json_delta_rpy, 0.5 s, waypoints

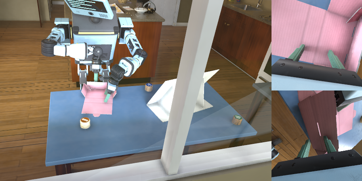R 492 -36 61, 42 -9 -90, 88 -19 43, 46. L 617 17 16, -6 -34 -94, -99 16 0, 80. Base. Camera 1890 -167 882, -81 25 -53, 24 97 8

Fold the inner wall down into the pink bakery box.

{"right": {"position": {"x": -0.8, "y": 0.4, "z": 1.9}, "rotation": {"roll": -0.1, "pitch": 0.7, "yaw": 0.0}, "grip": 0.39}, "left": {"position": {"x": -0.9, "y": -0.8, "z": -7.0}, "rotation": {"roll": -0.1, "pitch": 0.1, "yaw": 0.0}}, "base": {"forward": 0.1, "left": 0.0, "turn_left": 0.0}}
